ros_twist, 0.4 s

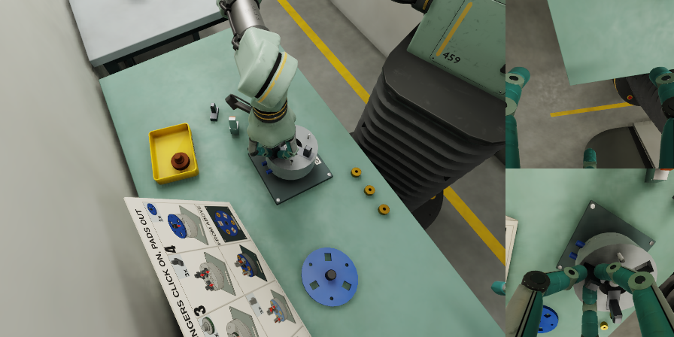R 491 -207 121, -5 2 -100, -94 35 6, 13, tips 0 -12 145, 12 8 147, -15 9 147. L 487 304 217, 0 0 -100, 0 -100 0, 142, tips 0 82 147, 71 -41 147, -71 -41 147. Base. Camera 731 3 689, -28 -34 -90, -68 73 -6

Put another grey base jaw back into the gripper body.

right_twist: {linear: {x: -0.007, y: -0.066, z: 0.078}, angular: {x: -0.01, y: -0.01, z: 0.00}}
right_gripper: {position: 0.033}
right_thumb: {thumb_x: 0.000, thumb_y: -0.026, thumb_z: 0.003}
right_index: {index_x: 0.019, index_y: 0.010, index_z: 0.001}
right_middle: {middle_x: -0.017, middle_y: 0.009, middle_z: 0.001}
left_twist: {linear: {x: 0.000, y: 0.000, z: 0.000}, angular: {x: 0.00, y: 0.00, z: 0.00}}
left_gripper: {position: 0.142}
left_thumb: {thumb_x: 0.000, thumb_y: 0.000, thumb_z: 0.000}
left_index: {index_x: 0.000, index_y: 0.000, index_z: 0.000}
left_middle: {middle_x: 0.000, middle_y: 0.000, middle_z: 0.000}
cmd_vel: {linear: {x: 0.000, y: 0.000}, angular: {z: 0.000}}
